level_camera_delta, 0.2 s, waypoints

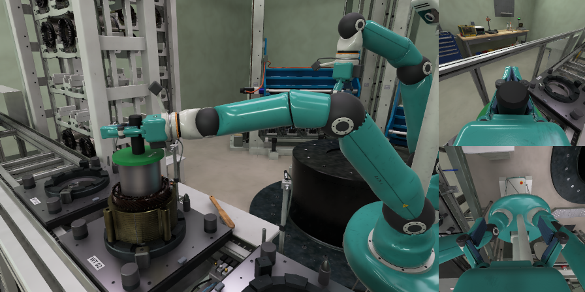R 382 160 850, 0 100 0, 66 0 75, 96. L -256 170 597, -99 5 -13, -13 2 99, 5. Camera 1430, 0 33 95, 100 0 0

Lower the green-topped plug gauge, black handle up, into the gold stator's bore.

R503499500500500500500 L505509499500499496496
